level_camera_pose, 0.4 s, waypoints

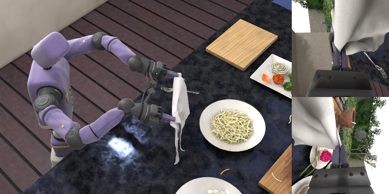R 24 1134 864, 92 37 -9, 37 -93 -4, 2. L 51 1158 1116, 92 38 -10, -37 93 3, 2. Camera 1440, -5 75 65, 100 6 0
R506783466592537491537407496002 L513790529592538490463593503002

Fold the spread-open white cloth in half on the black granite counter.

R503787466591540491540408496006 L509793529591541490460591504000
